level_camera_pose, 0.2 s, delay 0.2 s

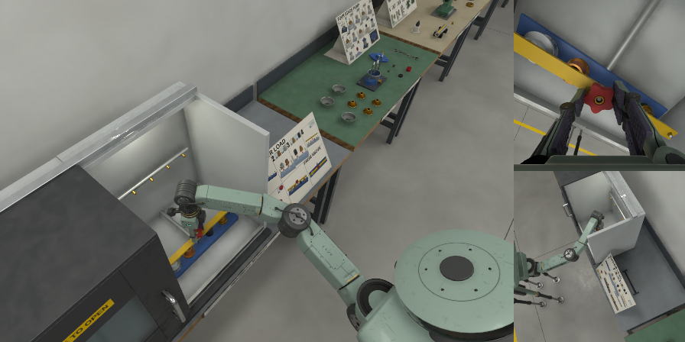R -230 1153 670, 0 100 0, 13 0 99, 43. Base. Camera 1283, 0 76 64, 100 0 0
R443788418500600500513500599043 B500500500

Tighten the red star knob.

R443788418500600500587500549034
